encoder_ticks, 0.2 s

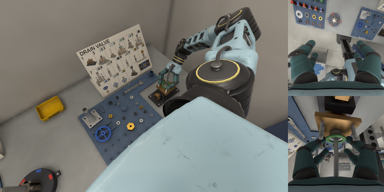R joints 64 86 -116 66 -28 68 -50, 284 -500 111, 2 63 -78, -100 4 0, 46, tips 19 -31 131, 19 31 131, -19 30 131, -19 -28 130. L joints 157 42 -120 86 -44 112 -50, 394 239 641, 0 0 -100, 0 -100 0, 100, tips 19 58 131, 19 -58 131, -19 -58 131, -19 58 131. Torso joints 900. Base. Head -52 58. Camera 95 -56 727, 32 -42 -85, -79 -61 0
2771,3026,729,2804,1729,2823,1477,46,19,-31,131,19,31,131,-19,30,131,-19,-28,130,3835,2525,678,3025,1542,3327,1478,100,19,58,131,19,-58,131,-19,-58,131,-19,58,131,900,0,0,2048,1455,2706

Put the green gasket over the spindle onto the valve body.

2763,3026,727,2794,1756,2823,1475,31,19,-28,130,19,26,131,-19,30,131,-19,-28,130,3834,2524,678,3025,1542,3327,1478,100,19,58,131,19,-58,131,-19,-58,131,-19,58,131,900,0,0,2048,1455,2706
